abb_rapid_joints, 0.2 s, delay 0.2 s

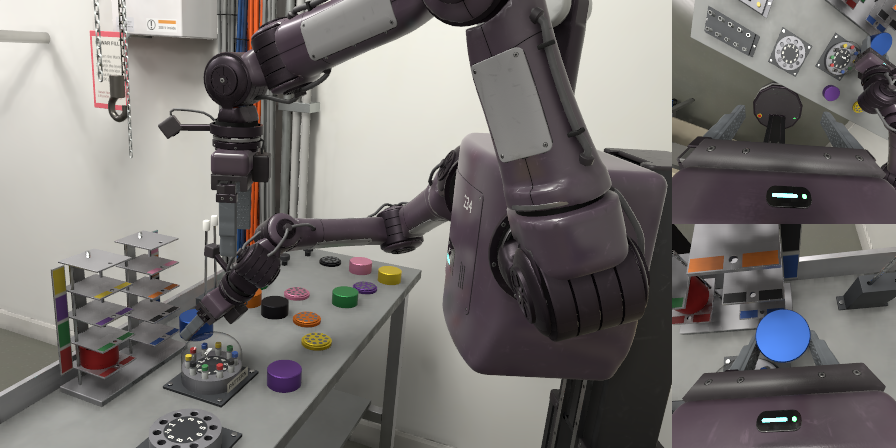R joints 23 53 -32 106 -51 -62 -68, 568 -322 873, 60 -25 -76, -39 -92 0, 66. L joints 160 -4 -136 95 -28 65 -162, 443 -31 1171, 0 0 -100, 0 -100 0, 110. Torso joints 727. Base. Camera 312 738 1424, -1 -96 -29, -100 -1 6
T_ROB_R: MoveAbsJ [23.1,52.8,-31.8,105.8,-50.5,-61.9,-67.7], vmax, fine, tool0;
T_ROB_R: g_MoveTo 66.0;
T_ROB_L: MoveAbsJ [159.6,-4.1,-135.9,94.9,-27.7,65.0,-162.3], vmax, fine, tool0;
T_ROB_L: g_MoveTo 110.0;
Set_torso [726.9];
Set_base [0.0,0.0,0.0];

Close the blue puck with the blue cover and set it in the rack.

T_ROB_R: MoveAbsJ [29.2,46.7,-34.6,98.7,-49.4,-63.7,-71.4], vmax, fine, tool0;
T_ROB_R: g_MoveTo 56.3;
Set_base [-0.1,-0.1,0.0];
